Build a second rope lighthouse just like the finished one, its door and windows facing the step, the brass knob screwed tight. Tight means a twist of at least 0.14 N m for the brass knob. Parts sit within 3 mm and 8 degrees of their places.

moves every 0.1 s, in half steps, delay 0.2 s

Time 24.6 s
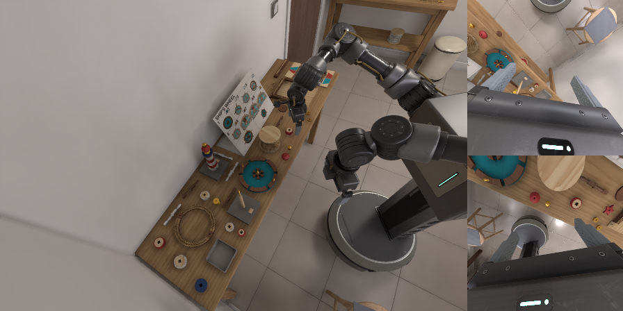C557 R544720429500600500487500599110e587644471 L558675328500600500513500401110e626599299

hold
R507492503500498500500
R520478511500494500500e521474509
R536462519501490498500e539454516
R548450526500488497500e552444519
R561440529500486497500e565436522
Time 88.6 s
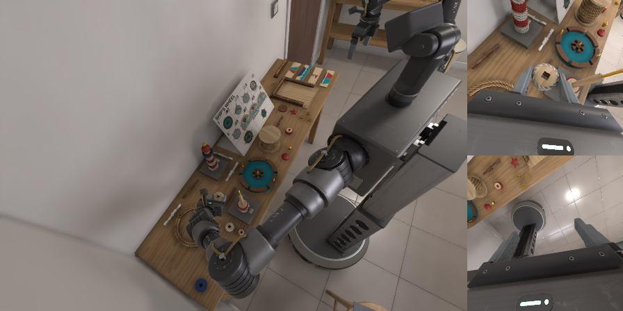C557 R616668484500600500572500569110e678594489 L452739349514569571598500482048e484649264

L563428464
L555436467
L546450473
L532464480501500498500
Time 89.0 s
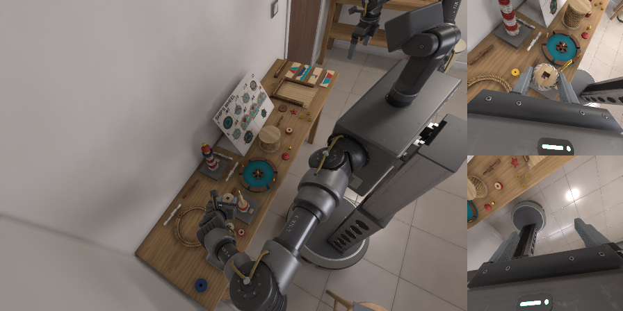C557 R616668484500600500572500569110e678594489 L467722340512569572599500483048e499639252

L521476486
L509488492
hold
hold
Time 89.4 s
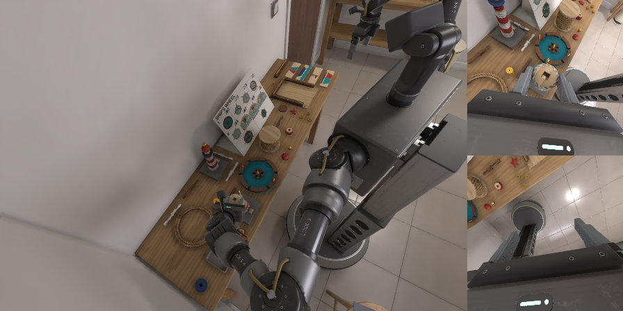C557 R616668484500600500572500569110e678594489 L475714335512568572599500483048e509634247

hold
hold
L505498519
L508498540
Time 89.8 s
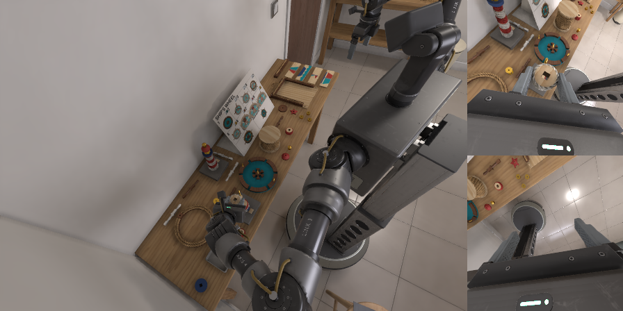C557 R616668484500600500572500569110e678594489 L475713335513568572599500483048e509633247

L510502554500502500500
L510506554
L507508545
L504508529
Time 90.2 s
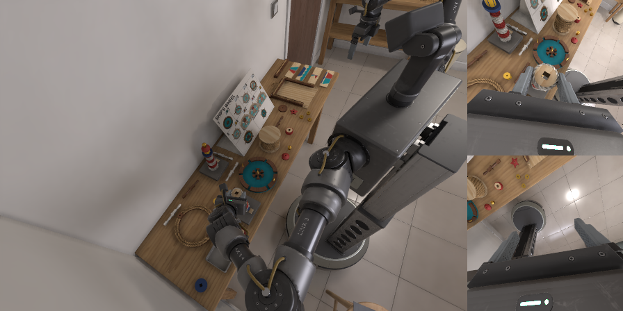C557 R616668484500600500572500569110e678594489 L477713343513568572598500482048e505635249

L504512514
L502518504
L502522501
L499526502
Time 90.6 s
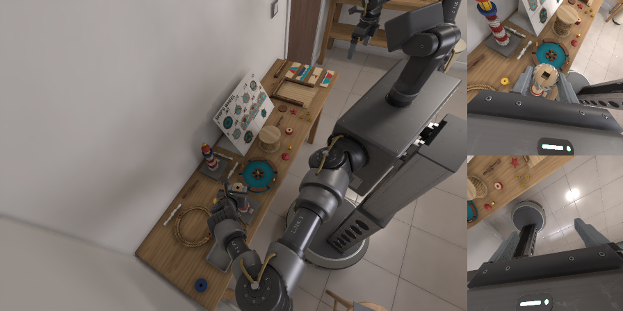C557 R616668484500600500572500569110e678594489 L478716348513568572598500482048e500638251

L499538502
L500550500
L501548498
L501540498
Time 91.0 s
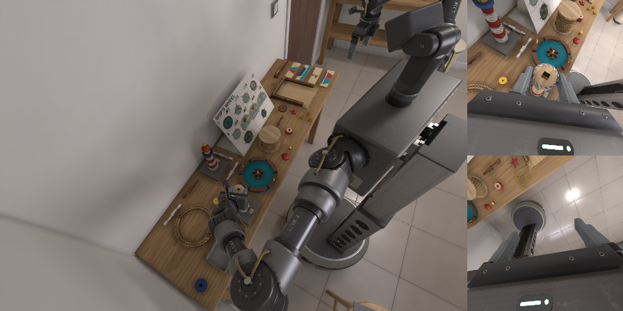C557 R616668484500600500572500569110e678594489 L477721349513568572598500482048e498640253

L501532498
L500528500
L502530501
L502544501
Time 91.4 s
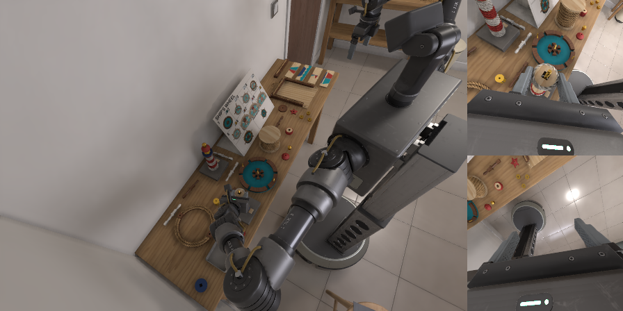C557 R616668484500600500572500569110e678594489 L477731349513568572598500482048e494642255

L499566504
L497576503
L498576506
L498570506
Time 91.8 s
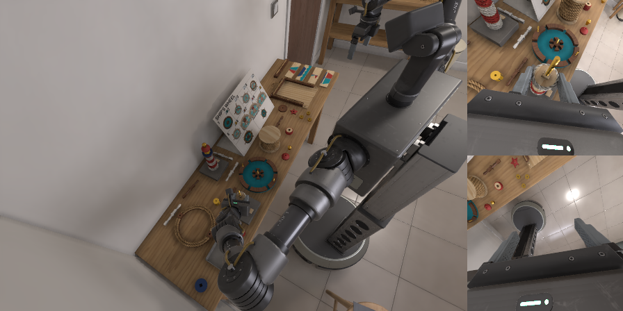C557 R616668484500600500572500569110e678594489 L478738348513568572598500482048e490645258

L498554506
L498538506
L496524505
L496518505
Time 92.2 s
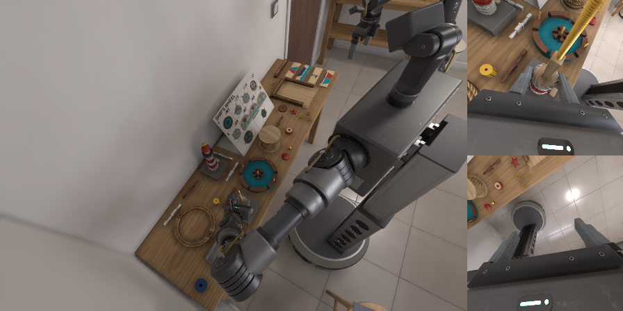C557 R616668483500600500572500569110e678594489 L478753348513568572598500482048e483652265

hold
L496504505
hold
hold
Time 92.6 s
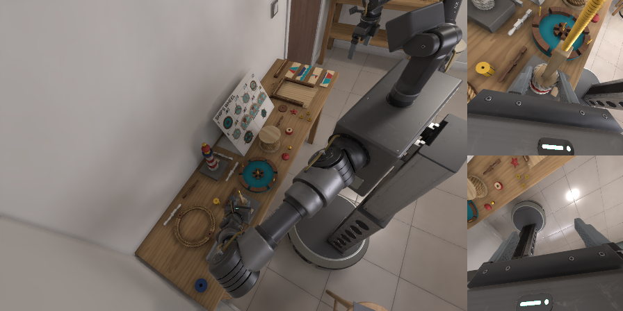C557 R616668484500600500572500569110e678594489 L478756348513568572598500482048e482655266

L499500502
hold
hold
hold
L500500500
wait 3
L500500500500500500516
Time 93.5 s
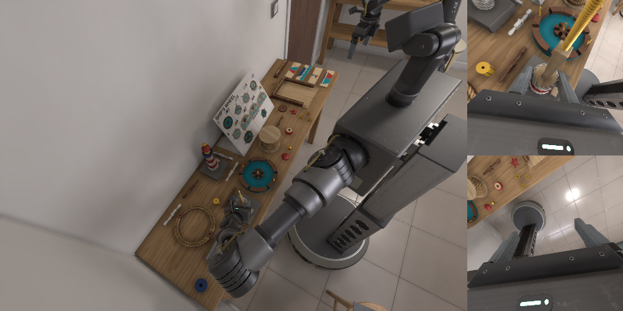C557 R616668484500600500572500569110e678594489 L478756348513568572598500482048e482654266

hold
hold
hold
L500496497
L496484486
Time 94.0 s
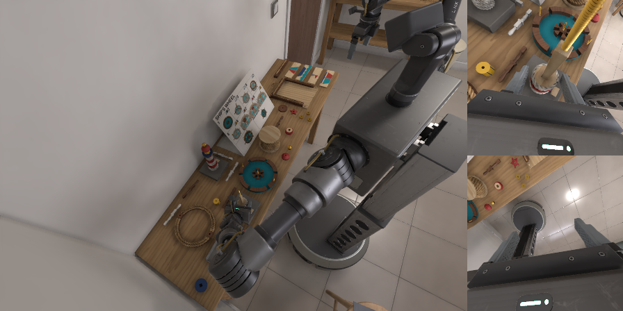C557 R616668484500600500572500569110e678594489 L478756348513568572598500482064e482654266

L493470474
L499460460
L509458454499500502503
L526466459497500500500
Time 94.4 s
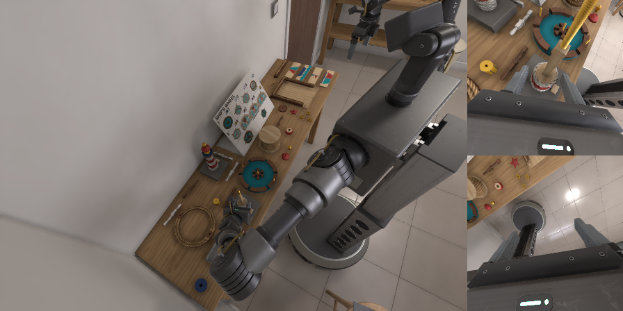C557 R616668484500600500572500569110e678594489 L477753345513568572598500482064e484652264

L541478469497498500500
L558490480497498500495
L574502491496498499493
L587512504494496501500
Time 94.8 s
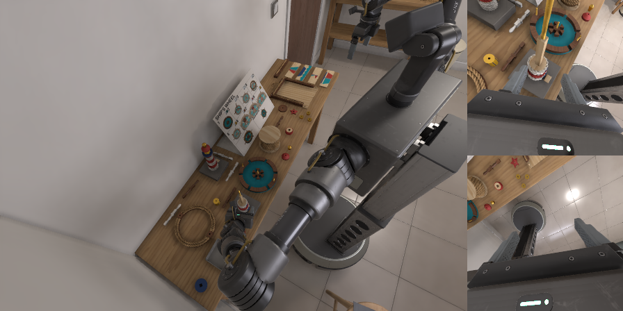C557 R616668484500600500572500569110e678594489 L481746337512569571599500483067e491644258

L591520515494494501500
L581522530494494501500
L563524543494496501500
L543528561494496501500
